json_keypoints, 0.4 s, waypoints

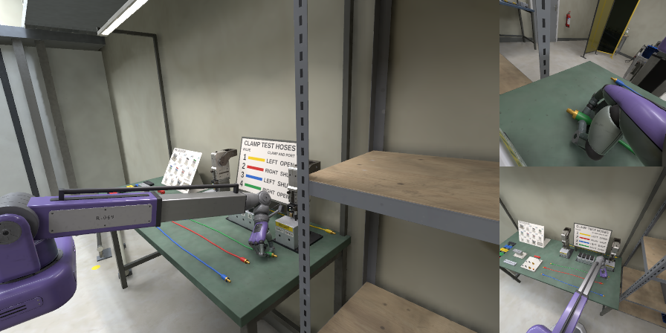R 760 -130 -1, 16 -34 -93, -90 -43 0, 0, tips 18 36 103, 19 59 104, 7 32 74, -8 28 68, -16 30 59. Base. Camera 223 -861 586, 53 82 -24, 83 -55 -6
{"arm": {"points": [741.4, -89.7, 110.7, 769.2, -126.0, -0.7, 751.1, -134.5, -0.7], "thumb": [18.0, 35.5, 103.4], "index": [18.7, 59.3, 103.8], "middle": [6.8, 31.6, 74.1], "ring": [-7.9, 28.3, 68.0], "little": [-16.0, 29.8, 58.7]}, "base": [0.0, 0.0, 0.000]}

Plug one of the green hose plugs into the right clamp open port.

{"arm": {"points": [730.8, -83.9, 152.6, 766.6, -121.3, 43.9, 749.6, -131.9, 43.8], "thumb": [19.0, 44.6, 98.4], "index": [21.1, 48.6, 97.0], "middle": [6.8, 31.6, 70.1], "ring": [-7.9, 28.1, 63.1], "little": [-16.0, 30.8, 56.7]}, "base": [-0.3, 0.1, 0.000]}
